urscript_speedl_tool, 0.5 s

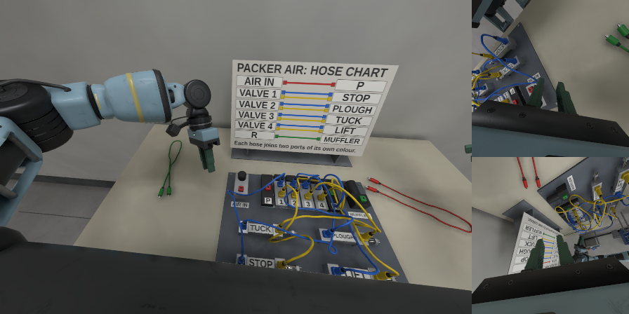R 551 271 238, -67 67 32, -43 0 -90, 25. L -85 395 294, 12 86 -50, -59 46 66, 25. Base. Head 5 50. Camera 522, 0 76 64, 100 0 0

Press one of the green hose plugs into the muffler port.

speedl(in_tool([0.000, 0.000, 0.000, 0.00, 0.00, 0.00]), a=5) # right
rq_move(197) # right
speedl(in_tool([0.068, 0.052, 0.011, 0.10, 0.17, -0.71]), a=5) # left
rq_move(197) # left
set_base([0.000, 0.000, 0.000])
set_head([0.00, 0.00])
